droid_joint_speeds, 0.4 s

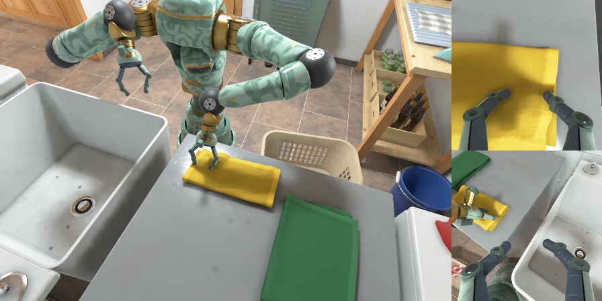R joints 87 32 -54 135 67 -97 147, 361 -7 1031, 55 39 -74, 57 -82 -1, 34, tips 0 -23 96, 0 22 97. L joints -65 120 59 131 55 -65 173, 404 181 870, 50 2 -86, 4 -100 0, 34, tips 0 23 96, 0 -22 96. Torso joints 298. Camera 744 366 1405, -59 -21 -78, -35 94 2

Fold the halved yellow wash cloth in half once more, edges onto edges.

[0.00, 0.00, 0.00, 0.00, 0.00, 0.00, 0.00, 0.59, 0.000, 0.000, 0.000, 0.000, 0.000, 0.000, -0.01, 0.00, -0.03, -0.01, -0.03, 0.02, 0.01, 0.61, 0.000, -0.006, 0.000, 0.000, 0.005, 0.001, -0.002]
